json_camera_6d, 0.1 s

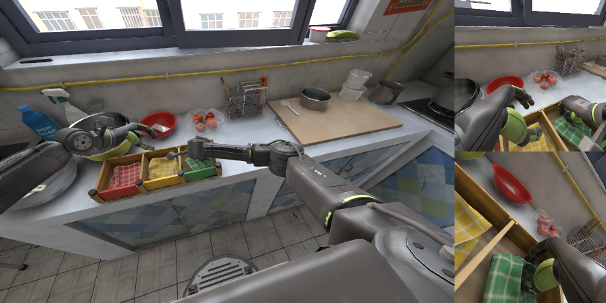R -135 12 753, 8 52 85, -28 -81 52, 21, tips 15 29 124, 23 65 125, 6 65 125, -10 40 66, -22 39 60. L -297 -39 599, 59 41 69, 15 79 -59, 47, tips 15 -16 125, 24 -78 125, 7 -78 126, -10 -40 66, -22 -39 59. Base. Head -15 48. Camera 604, 0 -67 -74
{"right": {"position": [-0.135, 0.012, 0.753], "rotation": [-0.958, 0.277, -0.079, -0.277, -0.809, 0.519], "gripper": 0.021, "thumb": [0.015, 0.029, 0.124], "index": [0.023, 0.065, 0.125], "middle": [0.006, 0.065, 0.125], "ring": [-0.010, 0.040, 0.066], "little": [-0.022, 0.039, 0.060]}, "left": {"position": [-0.297, -0.039, 0.599], "rotation": [0.792, -0.454, -0.408, 0.148, 0.791, -0.593], "gripper": 0.047, "thumb": [0.015, -0.016, 0.125], "index": [0.024, -0.078, 0.125], "middle": [0.007, -0.078, 0.126], "ring": [-0.010, -0.040, 0.066], "little": [-0.022, -0.039, 0.059]}, "base": [0.000, 0.000, 0.000], "head": [-0.262, 0.837]}

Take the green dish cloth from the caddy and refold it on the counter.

{"right": {"position": [-0.135, 0.013, 0.752], "rotation": [-0.958, 0.277, -0.079, -0.277, -0.809, 0.519], "gripper": 0.000, "thumb": [0.017, 0.055, 0.115], "index": [0.022, 0.053, 0.121], "middle": [0.005, 0.053, 0.120], "ring": [-0.010, 0.040, 0.063], "little": [-0.021, 0.039, 0.057]}, "left": {"position": [-0.296, -0.039, 0.599], "rotation": [0.792, -0.454, -0.408, 0.148, 0.791, -0.593], "gripper": 0.047, "thumb": [0.015, -0.016, 0.125], "index": [0.024, -0.078, 0.125], "middle": [0.007, -0.078, 0.126], "ring": [-0.010, -0.040, 0.066], "little": [-0.021, -0.039, 0.059]}, "base": [0.000, 0.000, 0.000], "head": [-0.264, 0.837]}
